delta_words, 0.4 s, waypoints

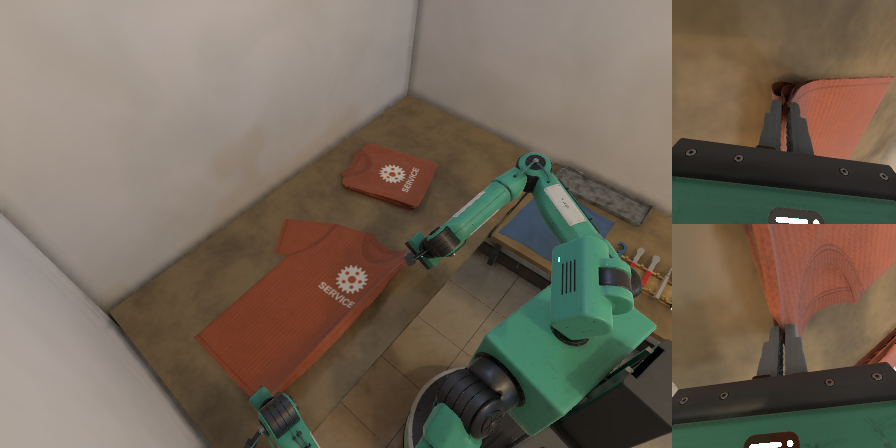R 210 1166 779, -35 88 33, -64 -48 60, 4. L -232 1166 307, -35 88 33, -64 -48 60, 7. Base. Camera 1242, -3 78 62, 100 3 0

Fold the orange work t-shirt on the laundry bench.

R right 19 down 19 near 19 tipaway 0 close 2 L right 20 down 18 near 19 tipaway 0 open 1
